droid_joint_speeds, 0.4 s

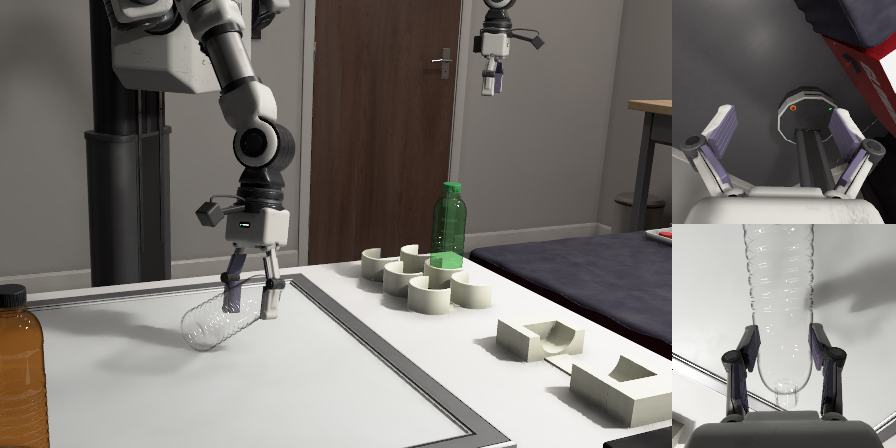R joints 108 44 72 129 28 -74, 525 -654 65, 4 -26 -97, -97 24 -10, 54. L joints 125 0 68 0 -57 0, 680 247 296, 0 0 -100, 0 -100 0, 96. Torso joints 708. Camera 969 -1559 444, -33 91 -25, 94 35 4

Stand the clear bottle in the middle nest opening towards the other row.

[0.66, 0.39, 0.39, -0.13, -0.06, 0.21, 0.46, 0.00, 0.00, -0.01, 0.00, 0.00, 0.00, 0.00, 0.000]
